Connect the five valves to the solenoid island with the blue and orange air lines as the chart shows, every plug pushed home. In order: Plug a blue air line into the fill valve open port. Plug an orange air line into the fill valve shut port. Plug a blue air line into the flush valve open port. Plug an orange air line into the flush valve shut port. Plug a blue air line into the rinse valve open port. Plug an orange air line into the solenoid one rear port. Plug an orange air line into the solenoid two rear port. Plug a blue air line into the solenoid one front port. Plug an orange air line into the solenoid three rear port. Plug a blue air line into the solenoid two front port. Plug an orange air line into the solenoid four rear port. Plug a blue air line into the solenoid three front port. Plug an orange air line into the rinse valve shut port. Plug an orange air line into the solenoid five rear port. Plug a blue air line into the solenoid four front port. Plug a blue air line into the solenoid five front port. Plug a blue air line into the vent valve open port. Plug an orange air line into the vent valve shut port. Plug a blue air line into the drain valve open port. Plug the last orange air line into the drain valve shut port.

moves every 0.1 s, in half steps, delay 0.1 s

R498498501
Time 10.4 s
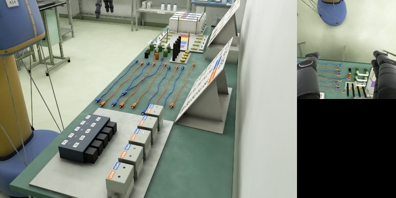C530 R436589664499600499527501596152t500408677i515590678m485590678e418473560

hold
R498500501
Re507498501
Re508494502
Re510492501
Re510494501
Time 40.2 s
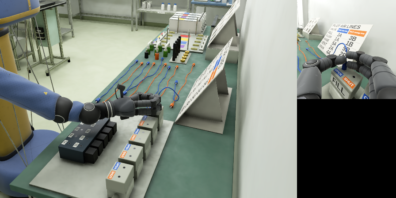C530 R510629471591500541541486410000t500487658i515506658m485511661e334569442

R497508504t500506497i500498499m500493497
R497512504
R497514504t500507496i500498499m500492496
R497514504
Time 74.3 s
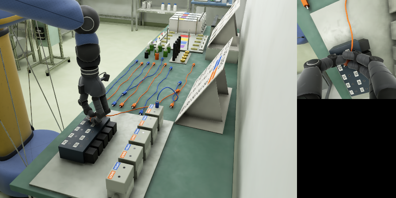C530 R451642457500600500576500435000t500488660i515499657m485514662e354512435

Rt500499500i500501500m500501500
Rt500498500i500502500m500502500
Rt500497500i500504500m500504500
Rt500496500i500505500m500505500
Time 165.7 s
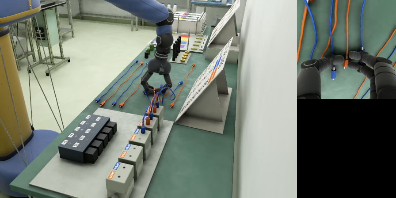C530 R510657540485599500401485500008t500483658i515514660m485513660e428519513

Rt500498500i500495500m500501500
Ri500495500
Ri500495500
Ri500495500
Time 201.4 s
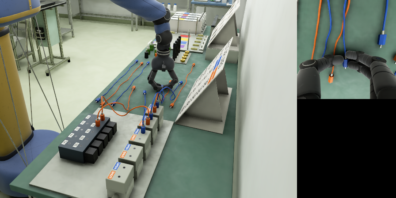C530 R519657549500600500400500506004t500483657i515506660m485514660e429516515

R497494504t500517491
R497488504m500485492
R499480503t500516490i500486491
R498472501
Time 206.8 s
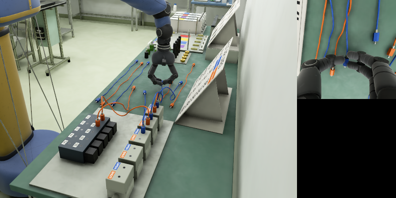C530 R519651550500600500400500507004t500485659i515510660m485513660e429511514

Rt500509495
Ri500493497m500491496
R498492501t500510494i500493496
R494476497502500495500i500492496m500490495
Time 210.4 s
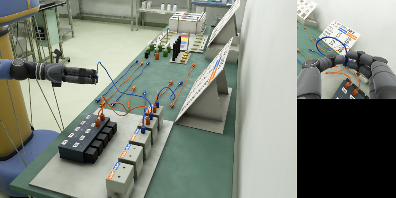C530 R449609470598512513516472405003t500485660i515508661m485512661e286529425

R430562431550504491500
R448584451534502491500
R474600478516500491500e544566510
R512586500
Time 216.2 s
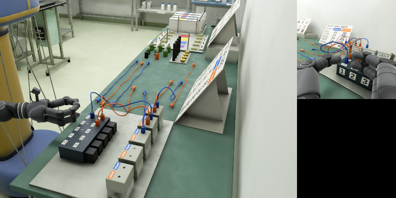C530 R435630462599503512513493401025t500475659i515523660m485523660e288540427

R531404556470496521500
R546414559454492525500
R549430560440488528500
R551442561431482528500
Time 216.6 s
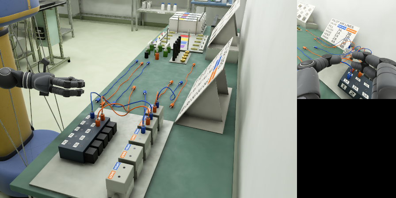C530 R444613474597523512520465408025t500475659i515523660m485523660e283526425

R552454558428476526500
R551464556425470525500
R548472556423464526500e559486495
R548476554425460525500e578484496
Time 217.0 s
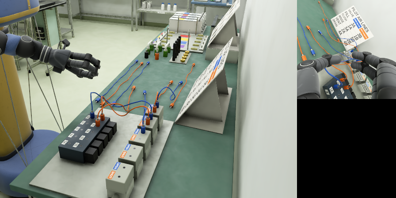C530 R455607486588547512545429446025t500476659i515523660m485523660e291523424

R547480552427456524500
R546484550428452526500
R546486550429448525500
R546488550434444525500e628474514
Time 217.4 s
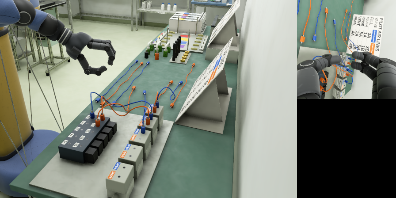C530 R465604496574566510566425508025t500476659i515523660m485523660e313521424

R547490552436440525500e640466524
R548490554440436528500e647460532
R548494556446434530500e652458545
R549496557450434529500e652452554
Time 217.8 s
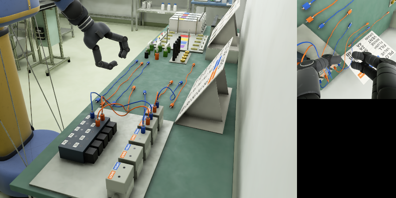C530 R475603505556582509558453567025t500476659i515523660m485523660e343513431

R550498559454434529500
R553496560460434531500
R553500560467436532500
R554502562473436530500e635476593
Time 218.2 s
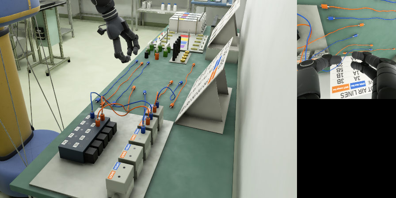C530 R486603516534594505522487597025t500476659i515523660m485523660e373503445

R552504563477438529500e626484598
R555504563480440527500e622480607
R557506567485440526500e619476618
R557510567488442525500e611482624
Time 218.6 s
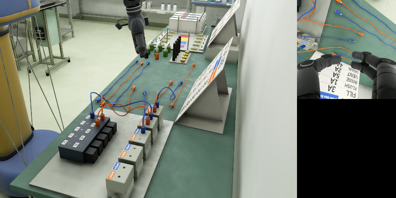C530 R497605529512599503477500597025t500476659i515523660m485523660e399498467

R559508566491444521500e602484629
R561514569492440515500e591468633
R563520575495436507500e579464632
R566526576496436502500e564482622
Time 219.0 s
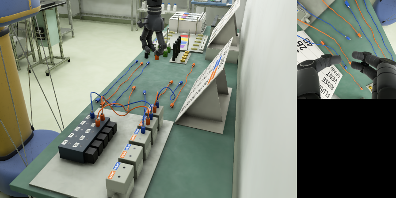C530 R511608543499600501437499577025t500476659i515523660m485523660e419491494

R565536574499438498500
R561556569499440498500
R554576562499446498500
R544592551501456497500
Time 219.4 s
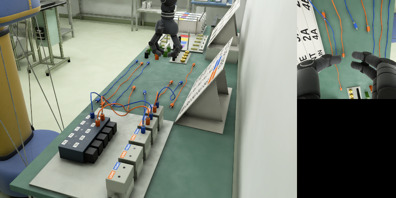C530 R525620557498600500410498543025t500476659i515523660m485523660e430496518

R534596541500468496500
R520590528500484496500
R510576518
R502556508
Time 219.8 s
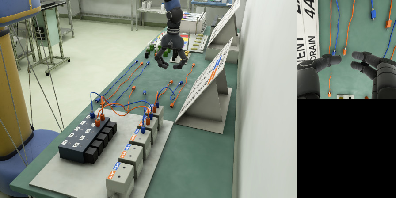C530 R531639564499600500404499529025t500476659i515523660m485523660e434510530

R497536504
R497520499499500498500
R498510501
R497504504
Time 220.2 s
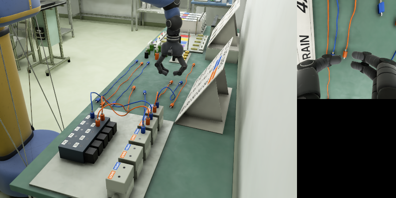C530 R531645564499600500404499528025t500476659i515523660m485523660e434514532

R496502502
R496500502
hold
hold
R499514498500508500500t500501500i500499500m500499500
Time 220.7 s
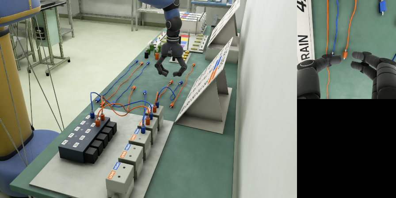C530 R531645564499600500404499528025t500476659i515523660m485523660e434514532

R502532495499514498500t500502499i500498499m500498499
R501542497499512498500t500501500i500499500m500499500
R500538500500510500500t500502499i500498499m500498499
R498530501t500500501i500500501m500500501
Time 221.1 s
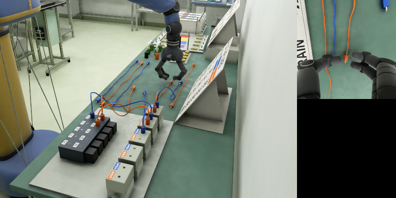C530 R531652563500600500407500536022t500477658i515522660m485521660e434521534

R496522502m500500501
R498510501m500501500
R496504502499500498500
R496500502
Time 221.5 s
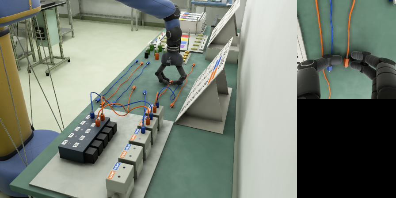C530 R532657563500600500407500538022t500477659i515522661m485521660e434524535

hold
Ri500500499
Rt500506499i500494499m500495500
hold
Ri500495500m500495500
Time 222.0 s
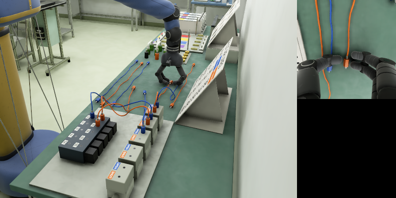C530 R532657563500600500407500538017t500480659i515519660m485520660e434524535

Rt500503500i500495500m500495500
Rt500502500i500495500m500495500
Rt500503500i500495500m500495500
Rt500498500i500495500m500501500
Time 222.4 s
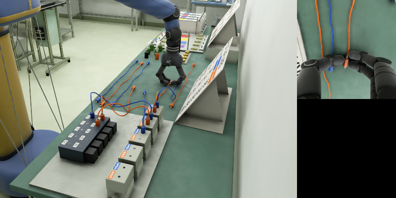C530 R532657563500600500407500537008t500483659i515513660m485515660e434524535

Ri500495500
Ri500495500
Ri500495500
Ri500494500
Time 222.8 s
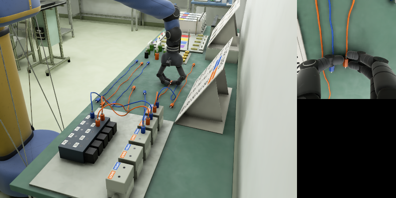C530 R532657563500600500407500538008t500481659i515508661m485516660e434524535

Rt500504499i500498499m500497499
Rt500511495i500493495m500492496
Rt500509496i500495496m500493497
R496494502t500505498i500496497m500496498
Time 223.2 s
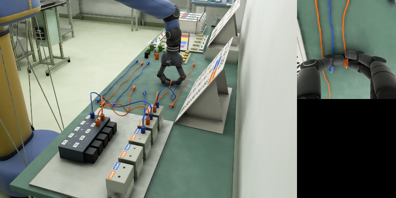C530 R532657563500600500407500538004t500484658i515506660m485514660e434524535

R496488502t500506497m500496498
R498480501i500495497m500495498
R498472501i500494497
R497472504
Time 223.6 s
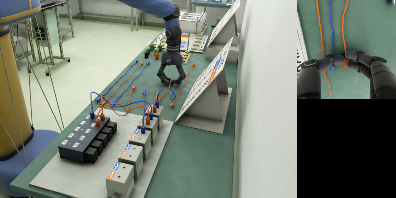C530 R532655563500600500407500538004t500484658i515507661m485514660e434522534

R497478504t500507496i500493496m500494497
R497486504t500508496
R496490502i500492495m500493497
R496494502t500509496
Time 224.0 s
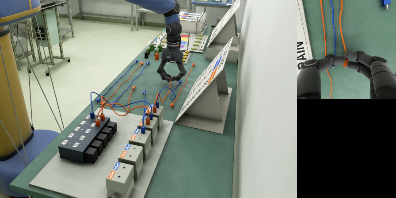C530 R532651563500600500407500538004t500484658i515507661m485514660e434520533

Rt500509495i500491495m500492497
Rt500510495m500492496
Rt500511494i500490494
Rm500491495
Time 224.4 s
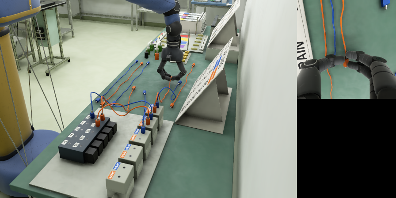C530 R531651563500600500407500538003t500484658i515507661m485513660e434519533

hold
R494484497500500496500t500512493i500489493m500490495
R490462490501502490500
R483438477502506483500
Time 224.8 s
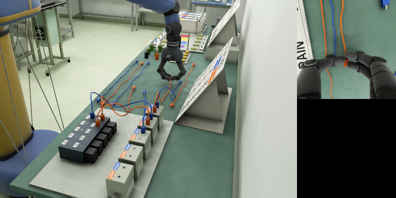C530 R531649562502600500407502538003t500485659i515507661m485513660e433516526

R475422470504514477500t500513492i500488492m500489494
R469414464506524474500
R466414459508532473500t500514492i500487492m500488494e443448374
R464424456512538471500e437462380
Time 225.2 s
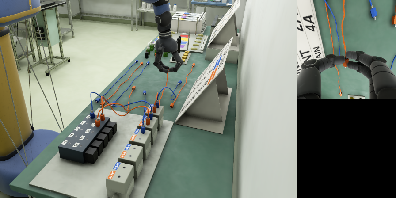C530 R526633555520598501415517550003t500485658i515507661m485513660e422503498

R462434450517544473500t500515491i500486492e427484378
R456450444523550471500t500516490m500487493e416508375
R455460438528556471500
R453464435535562472500t500517490i500485491m500486493
